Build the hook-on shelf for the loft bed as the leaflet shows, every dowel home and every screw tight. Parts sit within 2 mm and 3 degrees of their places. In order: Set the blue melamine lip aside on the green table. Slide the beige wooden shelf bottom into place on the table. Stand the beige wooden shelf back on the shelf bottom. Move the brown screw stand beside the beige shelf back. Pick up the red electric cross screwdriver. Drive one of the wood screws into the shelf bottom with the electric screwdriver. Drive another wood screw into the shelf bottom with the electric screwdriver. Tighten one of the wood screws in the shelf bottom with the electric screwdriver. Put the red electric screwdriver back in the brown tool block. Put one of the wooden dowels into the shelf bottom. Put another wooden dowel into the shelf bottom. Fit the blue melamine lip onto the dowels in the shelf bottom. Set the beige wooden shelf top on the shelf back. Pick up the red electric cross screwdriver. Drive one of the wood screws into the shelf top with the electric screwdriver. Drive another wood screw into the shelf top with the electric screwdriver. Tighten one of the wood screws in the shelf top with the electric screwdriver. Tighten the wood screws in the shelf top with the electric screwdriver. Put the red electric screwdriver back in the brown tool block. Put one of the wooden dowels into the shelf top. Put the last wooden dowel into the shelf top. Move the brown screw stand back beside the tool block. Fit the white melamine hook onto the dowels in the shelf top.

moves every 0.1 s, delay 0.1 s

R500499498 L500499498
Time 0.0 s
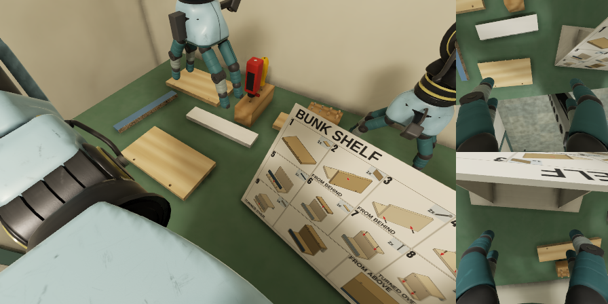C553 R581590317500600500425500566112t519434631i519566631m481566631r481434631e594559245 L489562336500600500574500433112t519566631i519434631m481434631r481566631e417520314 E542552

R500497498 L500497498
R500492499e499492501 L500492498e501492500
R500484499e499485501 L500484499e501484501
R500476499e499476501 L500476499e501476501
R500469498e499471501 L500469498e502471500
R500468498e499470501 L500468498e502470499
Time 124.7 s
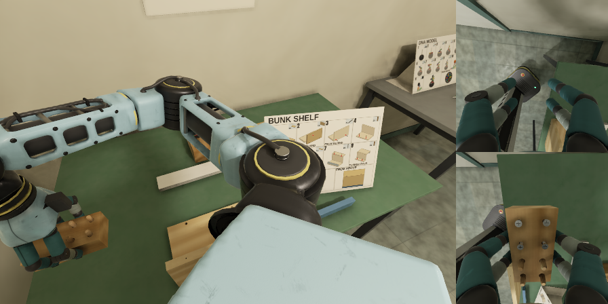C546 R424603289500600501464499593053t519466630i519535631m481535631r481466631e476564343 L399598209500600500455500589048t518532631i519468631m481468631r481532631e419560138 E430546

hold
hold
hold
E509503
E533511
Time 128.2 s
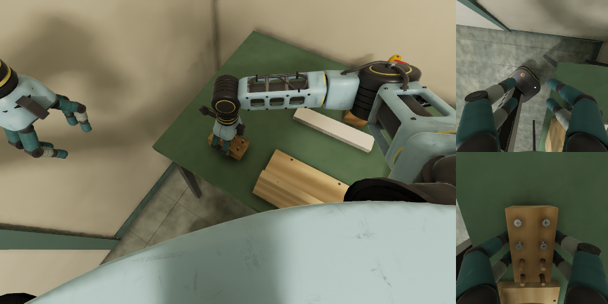C565 R500652330502600501551499586052t519466630i519534631m481534631r481466631e573580316 L421592300500600500544500590048t518532631i519468631m481468631r481532631e376555241 E483564

hold
hold
hold
R501500499
R501501499
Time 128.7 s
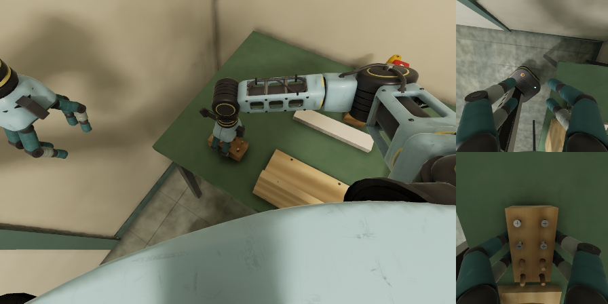C564 R500653330502600501551498586052t519466630i519534631m481534631r481466631e573580315 L420592300500600500544500590048t518532631i519468631m481468631r481532631e376555241 E483564

R501503499
R500504499
R500505499
R499504499501500501500
hold
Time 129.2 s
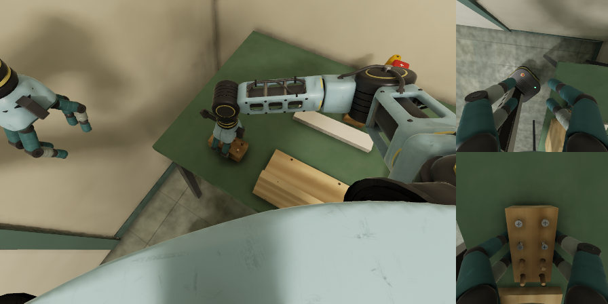C564 R500655330502600501551498586052t519466630i519534631m481534631r481466631e572581315 L420592300500600500544500590048t518532631i519468631m481468631r481532631e376555241 E483564

hold
hold
R501499499t500523495i500462487m500462487r500537487
Rt500508499i500486498m500486498r500513498
Rt500499500i500501500m500501500r500499500
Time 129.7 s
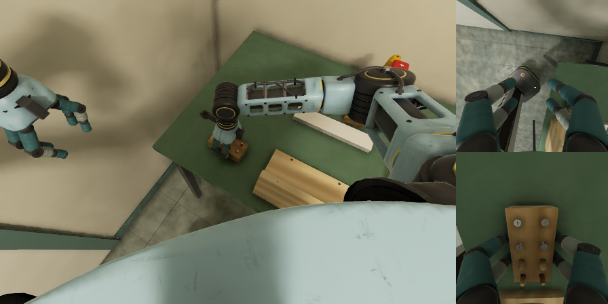C564 R500656330501600502551498586053t519465630i519535631m481535631r481465631e573581315 L420592300500600500544500590048t518532631i519468631m481468631r481532631e376555241 E483564

Rt500497500i500503500m500503500r500497500
Rt500495500i500505500m500505500r500495500
Rt500487500i500513500m500513500r500487500
Rt500489500r500489500
R501500499t500494500i500507500m500507500r500493500
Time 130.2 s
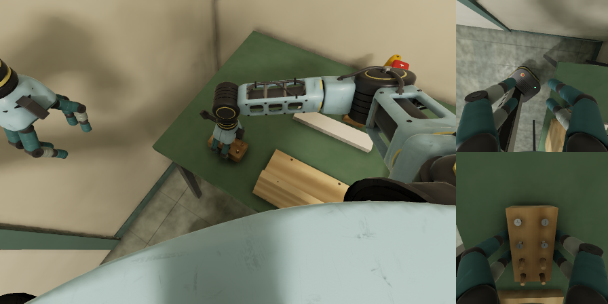C564 R500656330501600502551498586067t519458631i519541631m481541631r481459631e573581315 L420592300500600500544500590048t518532631i519468631m481468631r481532631e376555241 E483564

hold
hold
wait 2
R500491499e499493503 L506498505502496500500t500502500i500498500m500498500r500502500
R500480500 L512496512503491501500t500504500i500496500m500496500r500504500
R501466500500497500500 L516495517505485501500
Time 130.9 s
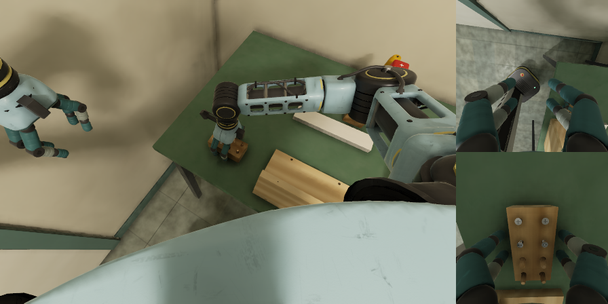C564 R500655330501600502551498586080t519452631i519548631m481548631r481452631e573581315 L421592301500600501542499591049t518533631i519467631m481467631r481533631e376555241 E483564

R503457501500493499500 L517495519507480501500t500504500i500496500m500496500r500504500
R504455501500487498500 L515496516508477500500
R505459501501482498500 L513496513509476500500t500503500i500497500m500497500r500503500
R505467501501479497500 L511496511509477499500
R506473501502477497500 L509497510509477499500t500502500i500498500m500498500r500503500
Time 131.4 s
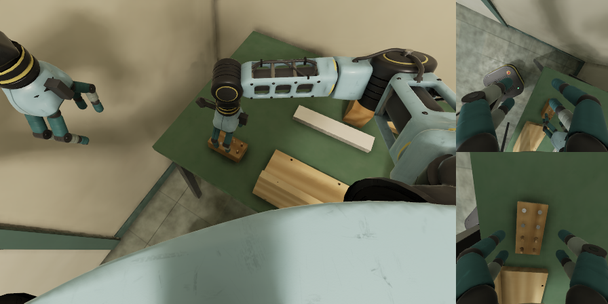C565 R501638330502600503538497593080t519452631i519548631m481548631r481452631e575574317 L427590309497599510513490599059t518538631i519463631m481463631r481537631e379555248 E483564

R507476501502477497500 L508497509509477498500m500498500r500502500
R508477500502477497500 L508498508509477497500t500502500i500498500m500498500r500502500
R509473501501477497500 L508498507509477497500
R510470501501477496500e506481502 L508499507509477497500i500498500m500498500r500502500
R511466503501477496500 L508499507509477496500
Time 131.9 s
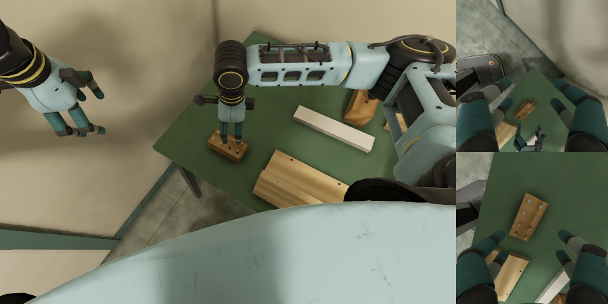C564 R504628331504600507505493600080t519452631i519548631m481548631r481452631e577569318 L430589313495598521480478595064t518540631i519460631m481460631r481540631e380555250 E483564

R512463504501477496500 L507499507509477495500t500501500i500498500m500498500r500502500
R515461504501477496500 L507499506509477495500
R517459504501477496500 L506498506509478495500
R519459505501477495500 L507498505510478494500
R520459505500478495500 L506498505510478494500t500501500
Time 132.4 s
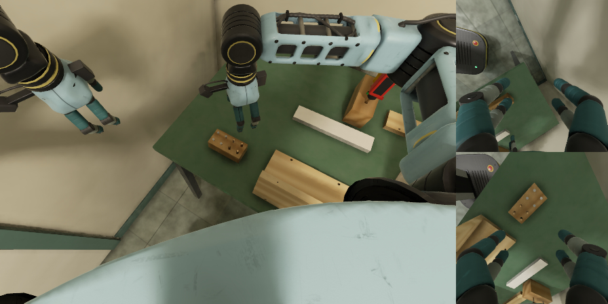C564 R509612333507599510471492595080t519452631i519548631m481548631r481452631e581561318 L433589317493595532448469580066t518541631i519459631m481459631r481541631e380556251 E483564

R520460505500478495500 L506498505510478493500
R520462505500478495500 L505498505510479493500
R521464507500477495500 L506499505510479492500e500501501
R523466508500477494500e513484493 L506499504510479491500
R525471507500477494500 L506499504510479491500
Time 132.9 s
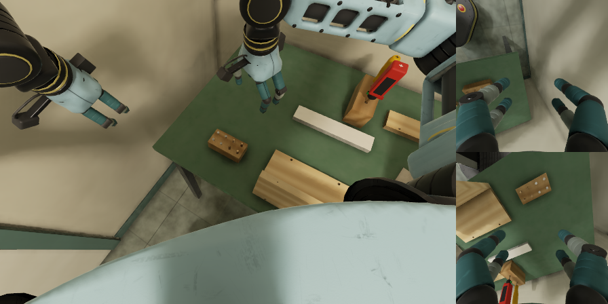C564 R518596335509599514441494580080t519452631i519548631m481548631r481452631e587553316 L435588320490590542423466554067t518542631i519459631m481459631r481542631e380557252 E483564

R526475506500478494500 L505498505510479490500
R523482504500481495500 L505498505510480490500
R518487504500485496500 L505499504510480490500
R511493502500491497500 L505499503511480490500
L505499503511480489500
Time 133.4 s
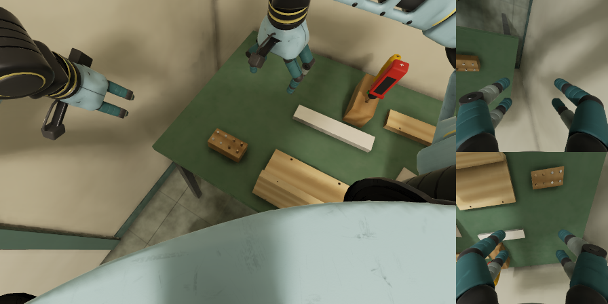C564 R527587338511598516420499560080t519452631i519548631m481548631r481452631e593549312 L437587322489585552407473524067t518542631i519459631m481459631r481542631e381557252 E483564

L504499504511481488500
L504499504511481488500
L504498504511482488500
L505499503511482488500
L504499503509485489500
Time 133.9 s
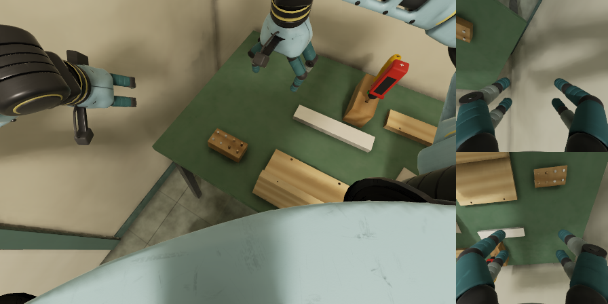C564 R528586338512598517419500559080t519452631i519548631m481548631r481452631e594549311 L439587324486577562401490490067t518542631i519459631m481459631r481542631e381561253 E483564

L503499502507487491500
L502499501505492495500
hold
hold
hold
